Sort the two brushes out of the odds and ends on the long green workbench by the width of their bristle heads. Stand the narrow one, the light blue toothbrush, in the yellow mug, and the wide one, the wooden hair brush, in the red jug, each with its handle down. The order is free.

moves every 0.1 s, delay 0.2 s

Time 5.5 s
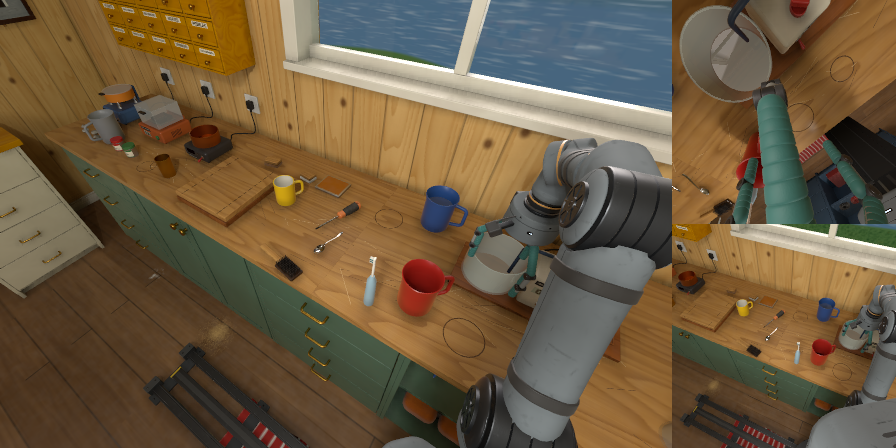C546 R599646357500600500583500445128e575554306

hold
R500497500
R500490500e500491500
R500482500e500482500
R500477500e500478500
R500476500e500479499
R500478500e500480499
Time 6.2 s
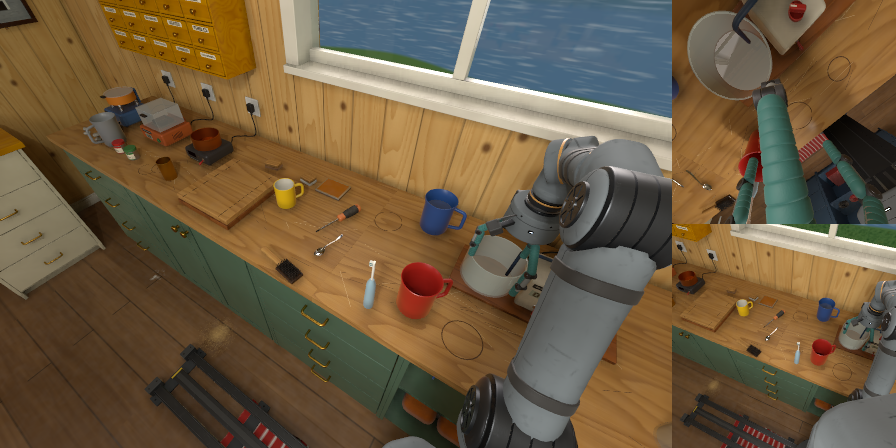C546 R599645357500600499583500445128e575555306

R500484500e500481501
R500492500e500486502
hold
hold
hold
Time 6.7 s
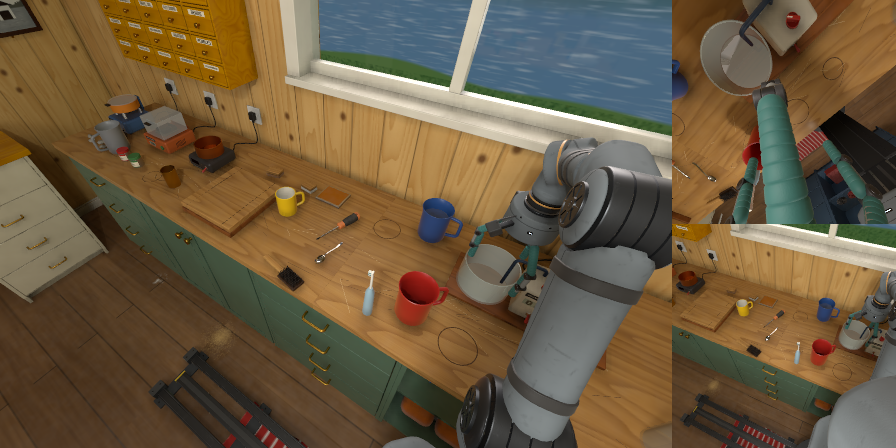C546 R599646357500600500583500445128e575554307

hold
hold
B500502499
B500506496
B500510493
B500515490
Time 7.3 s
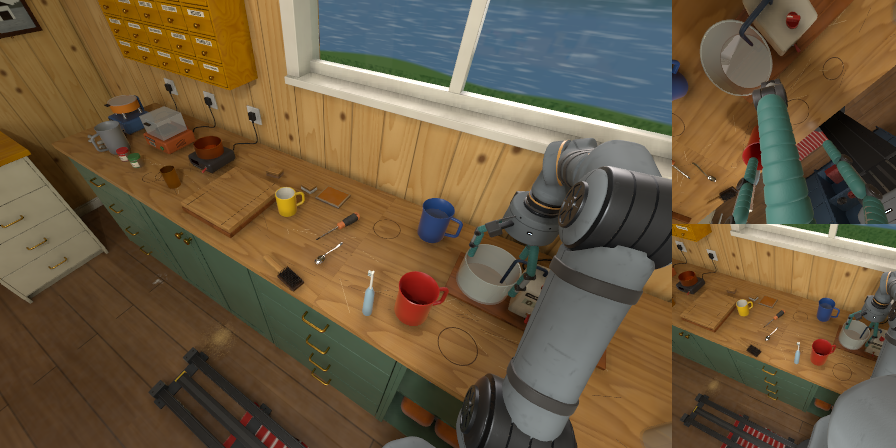C546 R599646357500600500583500445128e575554307

B499519488
B499524485
B499528482
B498532479
B498536477
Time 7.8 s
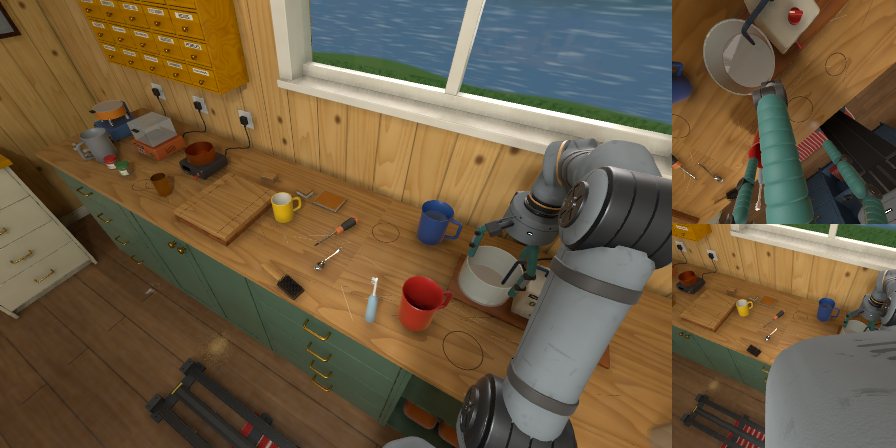C546 R599645357500600500583500445128e576554306

B497541475
B495545472
B494548470
B493552468
B491555466
